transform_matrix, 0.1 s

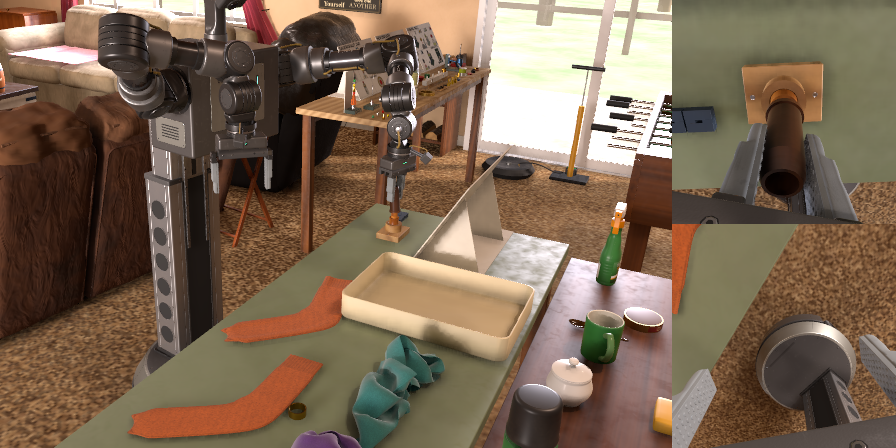R 433 -299 265, 0 0 -100, -57 -82 0, 110. L 548 207 124, -3 -1 -100, -11 -99 1, 28. Base. Camera 1492 -1396 819, -54 75 -39, 80 59 3
right matrix: 0.821 -0.570 0.001 0.433 -0.570 -0.821 0.002 -0.299 0.000 -0.002 -1.000 0.265; gripper: 0.110
left matrix: 0.993 -0.114 -0.026 0.548 -0.114 -0.993 -0.005 0.207 -0.025 0.008 -1.000 0.124; gripper: 0.028
base: 0.000 0.000 0.000

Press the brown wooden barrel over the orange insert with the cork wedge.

right matrix: 0.821 -0.570 0.004 0.431 -0.570 -0.821 0.002 -0.300 0.002 -0.004 -1.000 0.266
left matrix: 0.993 -0.114 -0.020 0.548 -0.114 -0.993 -0.005 0.207 -0.020 0.007 -1.000 0.114; gripper: 0.000
